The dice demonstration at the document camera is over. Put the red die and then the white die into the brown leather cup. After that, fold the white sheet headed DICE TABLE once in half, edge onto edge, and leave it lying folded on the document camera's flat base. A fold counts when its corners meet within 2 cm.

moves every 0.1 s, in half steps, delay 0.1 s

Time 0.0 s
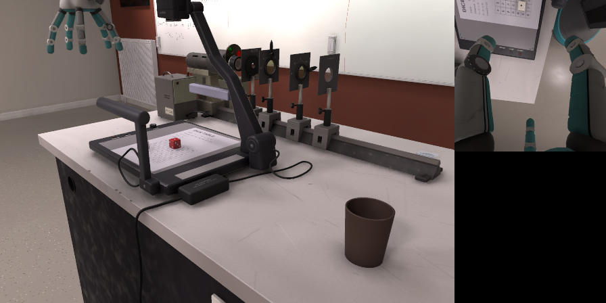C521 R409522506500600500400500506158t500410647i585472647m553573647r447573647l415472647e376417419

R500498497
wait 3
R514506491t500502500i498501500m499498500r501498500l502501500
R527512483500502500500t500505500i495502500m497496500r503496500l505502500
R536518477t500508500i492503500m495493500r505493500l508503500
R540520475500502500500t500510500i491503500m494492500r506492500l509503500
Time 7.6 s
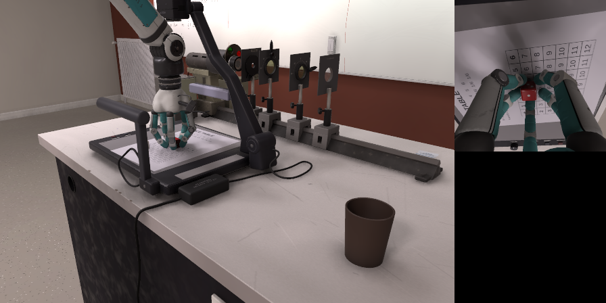C521 R466585488500600500404500527029t500478647i521493647m513518647r487518647l478493647e415452434

Rt500501500i500500499m497496500r500500499l500500499
Rt500499500i500500499r500500499l500500499
Rt500507496i489503494m495493495r506491494l511503494
Rt500514493i481506490m490487490r512484490l520506490
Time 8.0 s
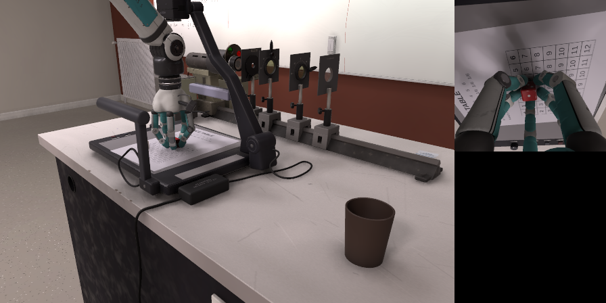C521 R466585488500600500404500527025t500479647i521493647m511515647r487517647l479493647e415452434

Rt500518490i476508486m487483486r515480486l525508485
Rt500516491l524508486
hold
Rr513480487l524507486
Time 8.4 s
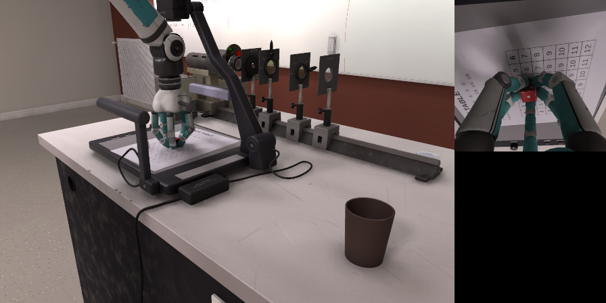C521 R466585488500600500404500527020t500482646i518494646m510513646r489516646l480494646e415452434

hold
hold
R503484492
R508468481
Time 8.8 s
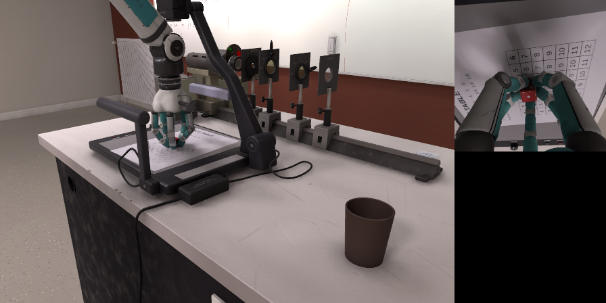C521 R466585488500600500404500527020t500482646i518494646m510513646r489516646l480494647e415452434

R521454464
R536452447m486485488
R550464430500504500500
R561482418500508500500
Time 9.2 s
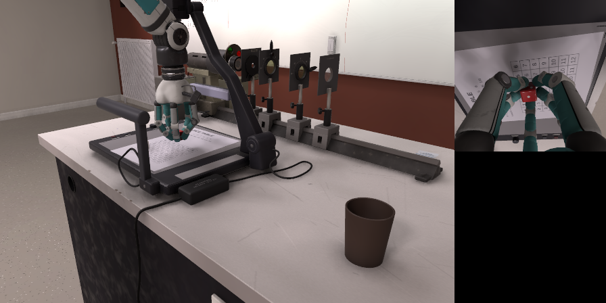C521 R471577481500600500404500527020t500482646i518494646m510513646r489516646l480494647e415446428

R565492414500508500500
R565496414500506500500
R565496414498506499500i478507488r512479487
R565496414498508499500
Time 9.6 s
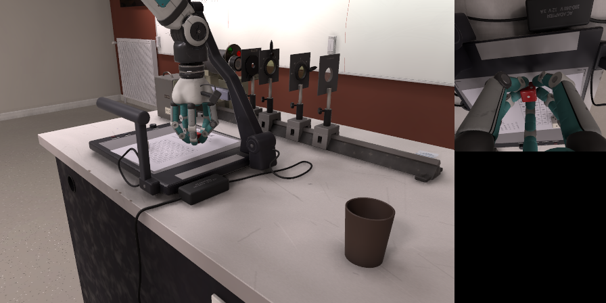C521 R483574465500600500405499532020t500482646i518494646m510513646r489516646l480494647e422445419

R566494415500508500500
R568492416500506500500
R566492415498506499500
R567490418500508497500
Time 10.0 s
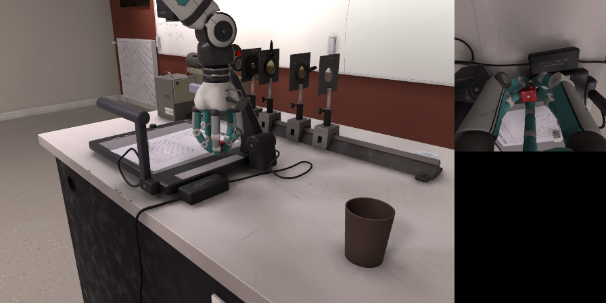C521 R500574444499600500407499537020t500482646i518494646m510513646r488516647l480494647e429447410

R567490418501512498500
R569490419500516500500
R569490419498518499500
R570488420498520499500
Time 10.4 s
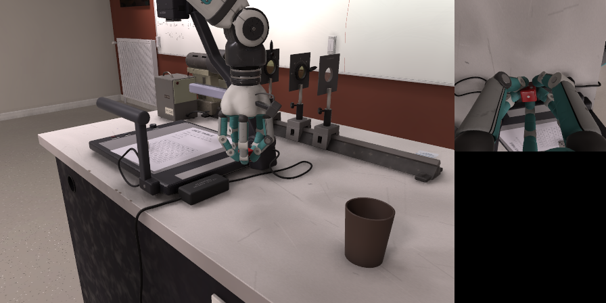C521 R515572427499600501411499545020t500482646i518494646m510513646r488516647l480494647e435451401

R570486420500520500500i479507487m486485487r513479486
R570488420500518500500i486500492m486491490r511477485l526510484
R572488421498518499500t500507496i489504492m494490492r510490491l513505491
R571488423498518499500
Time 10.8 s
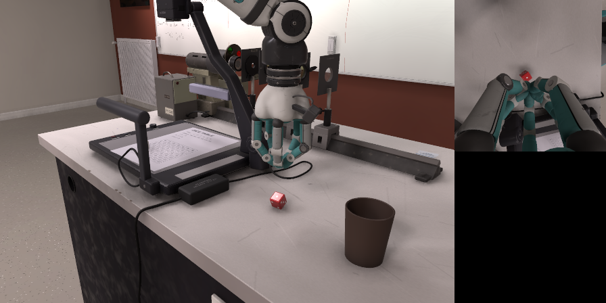C521 R528570411499600500417499556003t500489642i508497641m503507641r493507642l490496642e441460392

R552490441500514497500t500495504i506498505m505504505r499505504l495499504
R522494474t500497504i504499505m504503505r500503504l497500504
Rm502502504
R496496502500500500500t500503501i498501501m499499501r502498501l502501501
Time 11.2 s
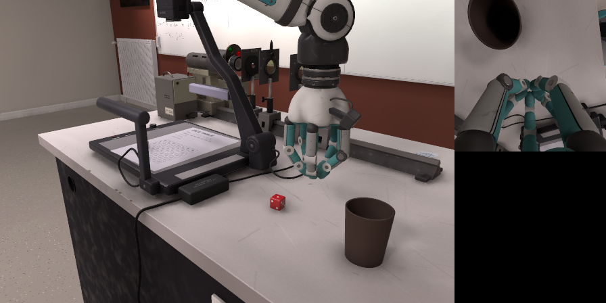C521 R541568397500600500424500565008t500487644i510496644m506509644r492509644l488495644e446470387

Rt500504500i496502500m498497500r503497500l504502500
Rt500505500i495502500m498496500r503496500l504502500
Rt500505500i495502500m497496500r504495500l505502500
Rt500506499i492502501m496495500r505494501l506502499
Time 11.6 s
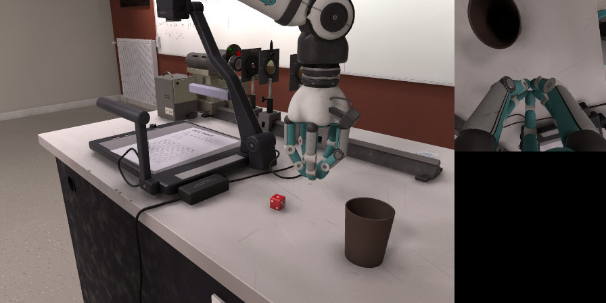C521 R541568397500600500424500565008t500488647i511497647m507510647r493510647l488496647e446470387

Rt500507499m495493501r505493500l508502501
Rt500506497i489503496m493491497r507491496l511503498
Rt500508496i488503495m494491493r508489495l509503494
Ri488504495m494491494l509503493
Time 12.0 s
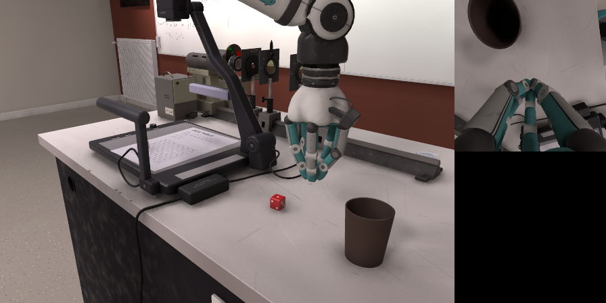C521 R541568397500600500424500565005t500490649i509497651m506509651r494509651l490497651e446470387

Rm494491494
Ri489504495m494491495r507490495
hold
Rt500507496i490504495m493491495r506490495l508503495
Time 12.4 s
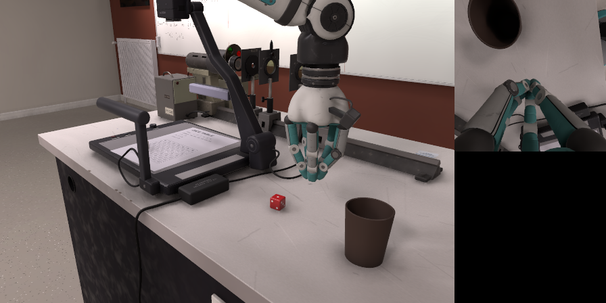C521 R541568397500600500424500565004t500490648i508497651m506508650r495507651l490497649e446470387

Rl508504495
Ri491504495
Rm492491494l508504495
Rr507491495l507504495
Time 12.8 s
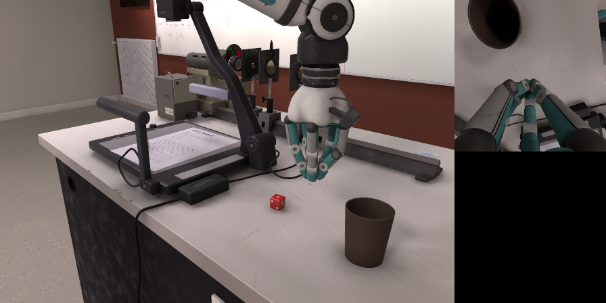C521 R541568397500600500424500565004t500490648i509497651m506508650r494507651l490496649e446470387

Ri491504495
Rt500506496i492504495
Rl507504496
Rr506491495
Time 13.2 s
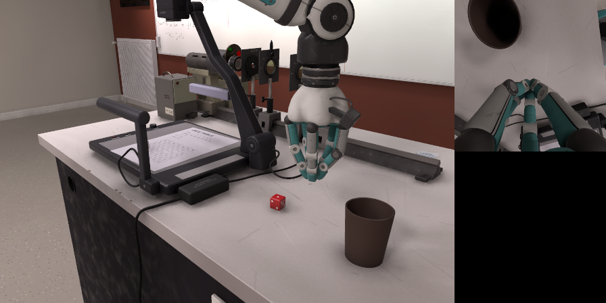C521 R541568397500600500424500565003t500490648i509497651m506508650r494506651l490496648e446470387

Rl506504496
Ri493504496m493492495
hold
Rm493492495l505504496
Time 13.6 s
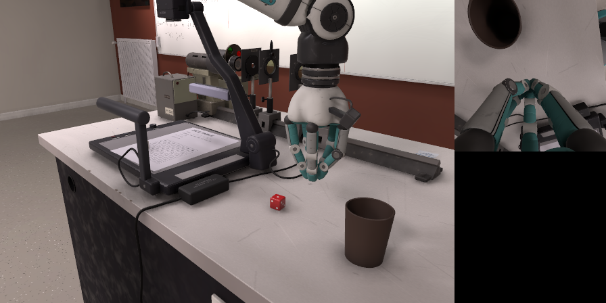C521 R541568397500600500424500565003t500489648i509497651m506508650r495506651l489496648e446470387

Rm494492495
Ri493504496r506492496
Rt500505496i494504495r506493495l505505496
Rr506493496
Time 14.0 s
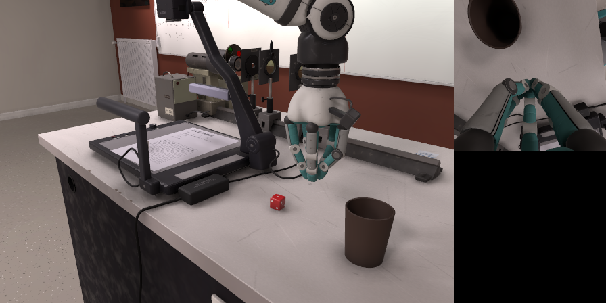C521 R541568397500600500424500565002t500490648i510497651m506508650r495504650l489495648e446470387

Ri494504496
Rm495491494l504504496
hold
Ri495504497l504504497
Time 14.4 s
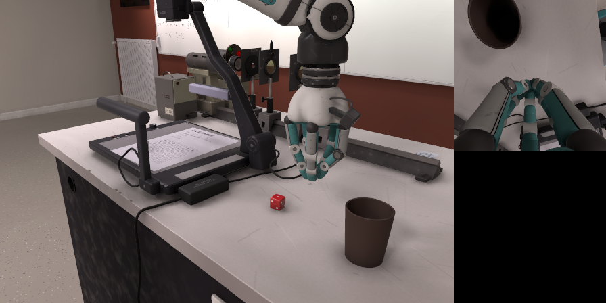C521 R541568397500600500424500565003t500490646i510497650m507508650r495505650l488496647e446470387

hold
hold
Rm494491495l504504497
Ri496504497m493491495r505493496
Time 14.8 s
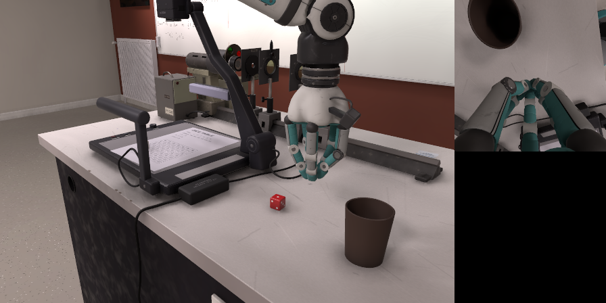C521 R541568397500600500424500565002t500490646i510497650m507508650r496504650l488496647e446470387

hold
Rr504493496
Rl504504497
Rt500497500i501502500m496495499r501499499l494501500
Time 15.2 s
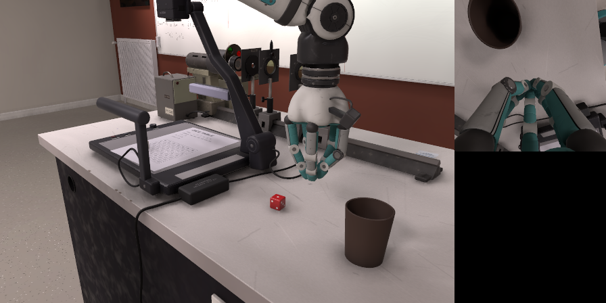C521 R541568397500600500424500565002t500490646i510497649m507508650r496504650l488496647e446470387

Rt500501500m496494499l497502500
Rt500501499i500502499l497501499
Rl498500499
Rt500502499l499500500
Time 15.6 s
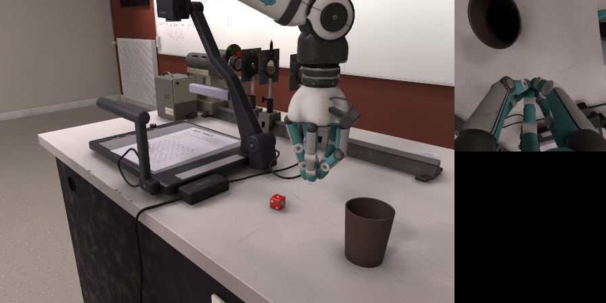C521 R541568397500600500424500565001t500488647i512497650m507509652r497501648l483497647e446470387

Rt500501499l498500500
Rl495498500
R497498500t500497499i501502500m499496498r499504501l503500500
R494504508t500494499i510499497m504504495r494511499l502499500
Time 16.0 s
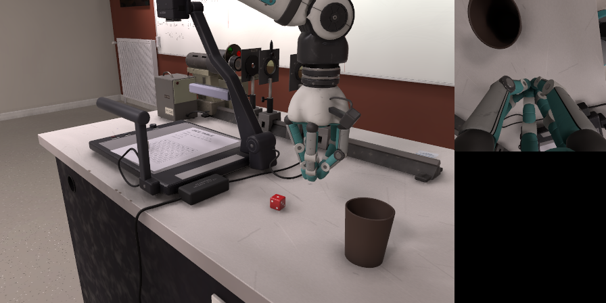C521 R541568397500600500424500565001t500488646i512497649m506508652r497500648l480496647e446470387

R491510516t500491499i513498497m506506495r491516500l500499500
R486514522t500490500i515497497m505505493r492514497l495498499
R487516525t500490501i512496500m510514500r489517500l492497500
R487518525t500491501i510496500m509513500r491513500l491496500
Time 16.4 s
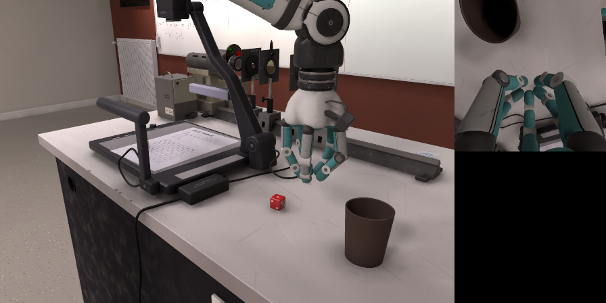C521 R540570400500600500424500565017t500479645i523495646m509511646r491510647l480495646e446470388

R485518524500502500500t500491501i508496501m508513501r491513501l490496501
R487516525t500491500i508496500m506510499r493511500l490496500
R487516525i505497500m504507500
R485518524r498504500l496499500
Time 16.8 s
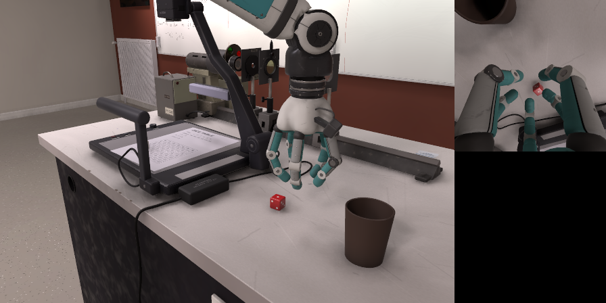C521 R538574405500600500425500566044t500469647i532491647m518523647r482523647l471491647e445471391

R485518524i500499500
R487518525i499500500
R487516525l501500500
R486514522
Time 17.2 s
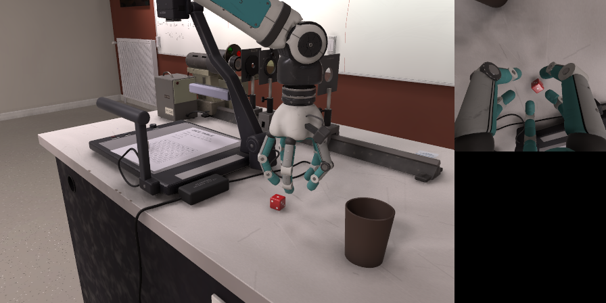C521 R535579411500600500425500566056t500464646i536489647m521529647r479528647l465489647e445471394

R487514518i499500500
R493508510t500501500
Ri499500500
hold
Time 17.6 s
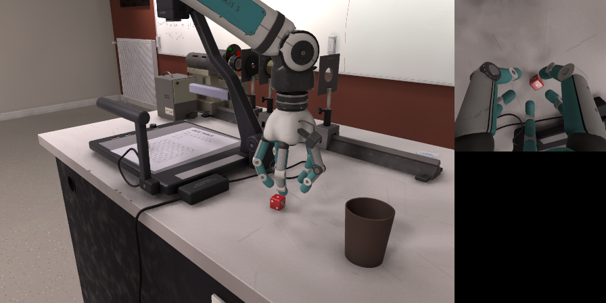C521 R533582415500600500425500566056t500464646i535489646m521529647r479528647l466489647e445472396

hold
R489508505t500502500i497501500m498498500r502498500l502500500
R482518512500502500500i496501499m497497499r503497499l504501499
R479526515t500507498i489503496m493491496r507491496l511503496
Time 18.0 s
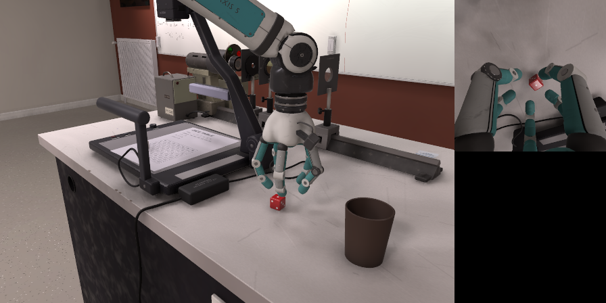C521 R532584416499600500425500566053t500466646i533489646m520528647r480528647l467489647e445472396

R481530513t500501500i499500500m500499500r501500500l501500500
R484532508t500503499i496501499m498496499r503496499l504501499
R489530505t500498501i503499502m502502502r498502502l497499502
R495524504t500502501i499500501m500500501r500499501l500500501
